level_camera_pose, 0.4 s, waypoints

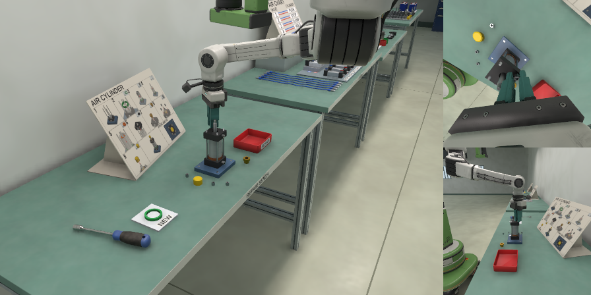R -26 524 1226, 0 100 0, -35 0 94, 14. Base. Camera 684, 0 45 89, 100 -1 0
R493631556500600500465500594014 B500500500

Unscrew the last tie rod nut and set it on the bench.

R493631557500600500551500586014
